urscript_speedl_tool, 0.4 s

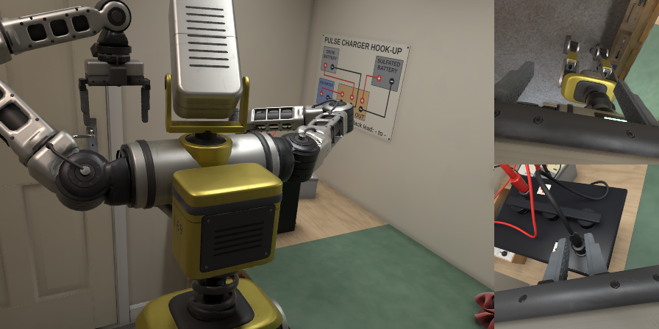R 87 454 1299, 43 70 58, 80 1 -60, 22. L -265 237 856, 0 100 0, 89 0 45, 110. Base. Camera 754, 3 35 93, 100 -7 0

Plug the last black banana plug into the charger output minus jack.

speedl(in_tool([-0.002, 0.000, -0.057, -0.02, 0.00, -0.02]), a=5) # right
rq_move(203) # right
speedl(in_tool([0.000, 0.000, 0.000, 0.00, 0.00, 0.00]), a=5) # left
rq_move(0) # left
set_base([0.000, 0.000, 0.000])
